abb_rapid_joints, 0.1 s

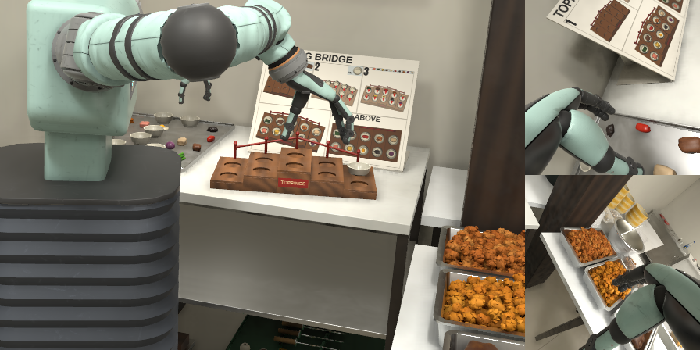R joints 82 84 -67 141 -142 92 -126, 389 -210 284, 0 0 -100, 100 0 0, 81, tips 13 -10 103, 18 89 104, 3 89 105. L joints -18 29 62 115 79 -107 28, 192 624 135, 0 0 -100, -83 -55 0, 70, tips 13 2 105, 18 -81 106, 4 -81 105. Torso joints 325. Base. Camera 188 -1416 641, 9 94 -33, 100 -8 4
T_ROB_R: MoveAbsJ [81.7,83.7,-67.0,141.1,-142.4,92.1,-126.0], vmax, fine, tool0;
T_ROB_R: g_MoveTo 80.6;
T_ROB_R: Set_thumb [12.6,-10.3,103.3];
T_ROB_R: Set_index [17.8,89.0,104.3];
T_ROB_R: Set_middle [3.4,89.5,105.3];
T_ROB_L: MoveAbsJ [-18.4,28.8,61.5,115.4,78.5,-106.8,28.0], vmax, fine, tool0;
T_ROB_L: g_MoveTo 69.7;
T_ROB_L: Set_thumb [12.5,1.6,104.5];
T_ROB_L: Set_index [17.8,-80.6,105.6];
T_ROB_L: Set_middle [3.9,-80.7,105.0];
Set_torso [324.9];
Set_base [0.0,0.0,0.0];

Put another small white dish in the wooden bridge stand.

T_ROB_R: MoveAbsJ [81.7,83.7,-67.0,141.1,-142.4,92.2,-126.0], vmax, fine, tool0;
T_ROB_L: MoveAbsJ [-20.2,27.9,66.6,111.0,80.9,-104.9,20.0], vmax, fine, tool0;
T_ROB_L: g_MoveTo 69.8;
T_ROB_L: Set_thumb [12.6,1.6,104.6];
T_ROB_L: Set_index [17.7,-80.8,105.6];
T_ROB_L: Set_middle [3.9,-80.9,105.0];
